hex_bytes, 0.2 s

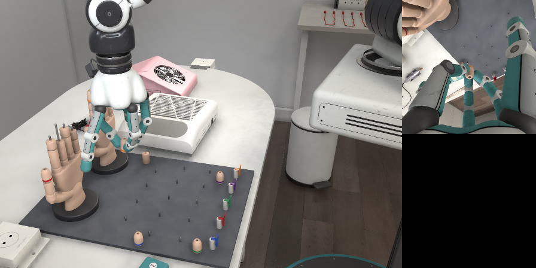R -150 406 679, 0 100 0, 97 0 -26, 10, tips 0 -12 145, 94 -30 143, 9 11 146, -8 10 146, -93 -30 144. Camera 598, 0 50 87, 100 1 0

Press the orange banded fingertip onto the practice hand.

7846466C37F880281FEE180080080080E7FB804800800800800800800800800800
